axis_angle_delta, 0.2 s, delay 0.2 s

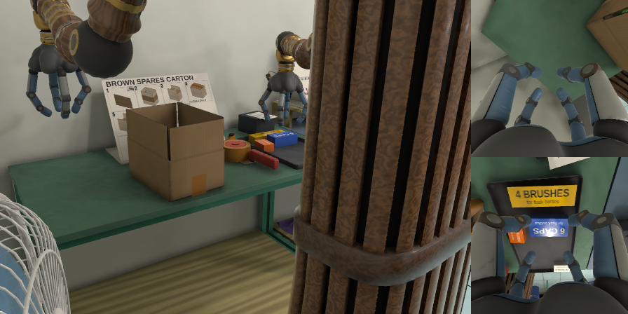R 654 -501 910, -1 0 -100, -80 -59 1, 102, tips 0 -61 178, 62 0 179, 0 61 179, -61 0 179. L 743 292 1034, 7 -2 -100, -9 -100 1, 50, tips 0 35 179, 35 0 179, 0 -35 179, -35 0 179. Base. Camera -439 622 1296, 73 -59 -33, -63 -78 1

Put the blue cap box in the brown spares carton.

right position: 0.0 0.1 -3.4; rotation: -0.01 -0.60 -0.80 0.6; gripper: 10.3; thumb: 0.0 0.0 0.0; index: 0.0 0.0 0.0; middle: 0.0 0.0 0.0; ring: 0.0 0.0 0.0
left position: 0.0 0.0 0.0; gripper: 5.1; index: 0.0 0.0 0.0; middle: 0.0 0.0 0.0; ring: 0.0 0.0 0.0
